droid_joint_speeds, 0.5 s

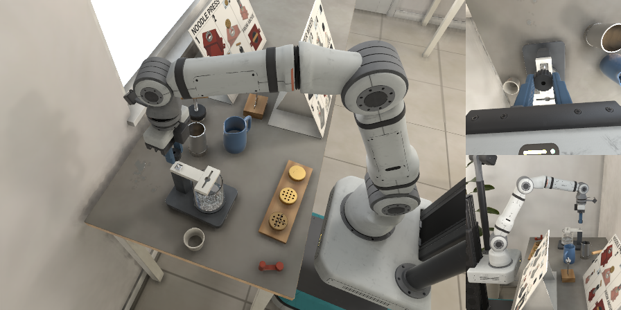R joints -17 23 79 0 78 -160, 595 165 199, 0 0 -100, -6 -100 0, 27. Torso joints 317. Base. Camera 312 505 794, 21 -54 -82, -93 -37 1

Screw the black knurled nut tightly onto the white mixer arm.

[0.00, 0.01, 0.09, 0.00, -0.11, 0.00, 1.00, 0.000, 0.000, 0.000, 0.000]
